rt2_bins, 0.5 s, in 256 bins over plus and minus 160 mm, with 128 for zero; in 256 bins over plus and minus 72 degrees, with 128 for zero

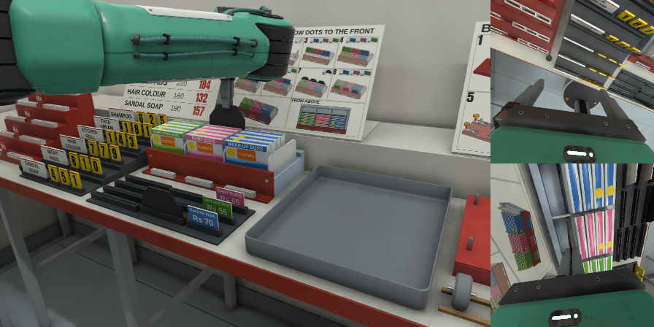R 719 -250 1005, -13 4 -99, -97 22 13, 3. L 557 249 1102, 0 0 -100, 0 -100 0, 110. Base. Camera -194 -627 1226, 87 32 -38, 33 -94 -5

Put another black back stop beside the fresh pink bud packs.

0 127 127 103 128 128 128 254 128 128 128 128 128 128 0 128 128 128
